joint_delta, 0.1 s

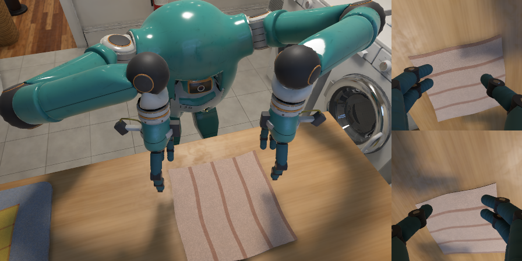R joints 116 70 -53 110 -81 108 87, 486 -183 130, 20 -2 -98, -93 31 -20, 71, tips 0 -45 146, 12 43 147, -12 43 147. L joints 142 53 -87 88 -67 91 48, 528 62 137, 11 -1 -99, 95 -30 11, 70, tips 0 44 146, 12 -43 147, -12 -43 147. Torso joints 382. Camera 809 -200 647, -61 18 -77, 27 96 0

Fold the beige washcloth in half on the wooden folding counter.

R553453430410518482376501t500500500i500500500m500500500 L510503488511502490601501t500500500i500500500m500500500
